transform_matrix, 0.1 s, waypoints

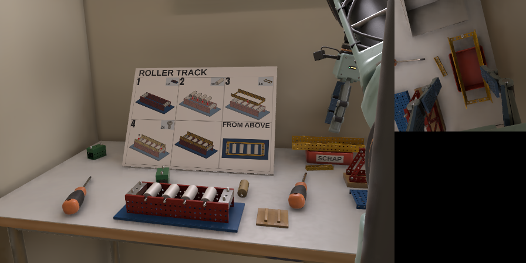R 617 -273 115, 7 19 -98, 90 -43 -2, 90. Base. Camera -208 274 347, 95 -19 -26, -21 -98 -3
matrix: 0.427 0.901 0.074 0.617 0.881 -0.433 0.189 -0.273 0.202 -0.016 -0.979 0.115; gripper: 0.090
base: 0.000 0.000 0.000

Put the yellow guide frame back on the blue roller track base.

matrix: 0.431 0.898 0.087 0.637 0.879 -0.440 0.185 -0.286 0.204 -0.003 -0.979 0.108; gripper: 0.089
base: 0.000 0.001 -0.001
